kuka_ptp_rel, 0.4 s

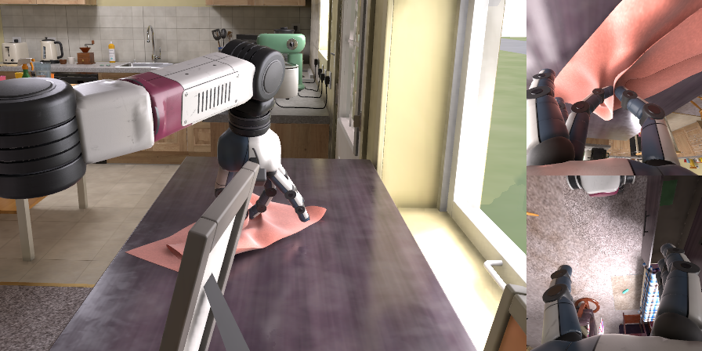R joints 143 -6 53 80 -27 -73 -33, 454 73 1229, 0 0 -100, 0 100 0, 126, tips 0 -75 145, 23 74 147, 0 74 147, -23 74 147. L joints 83 77 -92 70 83 -84 -49, -219 769 1086, -30 -4 -95, 15 -99 0, 0, tips 0 10 146, 23 -87 141, 0 -6 148, -23 -86 142. Torso joints 290. Camera 606 828 1382, -96 -4 -28, -4 100 1

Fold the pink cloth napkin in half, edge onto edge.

L: PTP_REL {A1 0.85, A2 1.32, A3 -4.01, A4 3.31, A5 5.78, A6 -5.38, A7 -16.29}
L: GRIP(0.5)
L: SET_index({index_x 0.0, index_y 4.0, index_z 2.6})
